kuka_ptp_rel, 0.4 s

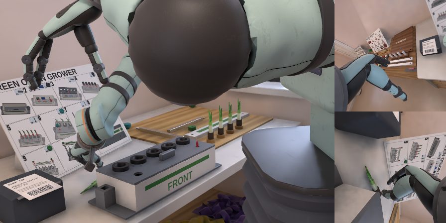R joints 72 33 -96 76 87 -119 127, 502 -247 54, -31 -52 -80, 86 -51 0, 9, tips 13 23 104, 13 54 105, 5 37 62. L joints 72 48 -43 119 104 -131 119, 458 116 334, 0 0 -100, -100 0 0, 81, tips 13 10 103, 18 -89 104, 3 -90 105. Torso joints 356. Base. Camera 327 679 421, -2 -97 -25, -100 3 -5

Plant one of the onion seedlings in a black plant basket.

R: PTP_REL {A1 -0.44, A2 2.26, A3 0.21, A4 4.20, A5 -3.83, A6 2.93, A7 -1.49}
R: GRIP(12.7)
R: SET_thumb({thumb_x -1.0, thumb_y -3.4, thumb_z 1.2})
R: SET_index({index_x -0.9, index_y 3.7, index_z 1.2})
R: SET_middle({middle_x 0.0, middle_y 0.0, middle_z 1.2})
L: PTP_REL {A1 -0.08, A2 -0.01, A3 0.07, A4 -0.07, A5 -0.07, A6 0.05, A7 -0.14}
